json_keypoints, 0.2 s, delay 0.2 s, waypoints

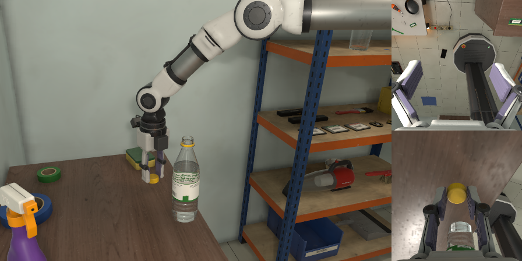R 580 -600 55, 1 0 -100, -94 -34 0, 30. L 564 247 397, 0 0 -100, 0 -100 0, 96. Camera 765 187 523, -33 -86 -38, -94 34 5
{"right": {"points": [579.2, -599.1, 175.0, 603.7, -591.2, 55.2, 556.4, -608.3, 54.9]}, "left": {"points": [564.3, 246.3, 517.3, 564.0, 188.5, 397.2, 564.0, 304.5, 397.4]}}

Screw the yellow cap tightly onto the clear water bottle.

{"right": {"points": [570.2, -575.8, 276.7, 578.7, -569.8, 156.7, 561.9, -581.4, 156.7]}, "left": {"points": [563.8, 246.8, 517.3, 563.7, 188.9, 397.2, 563.7, 304.9, 397.4]}}
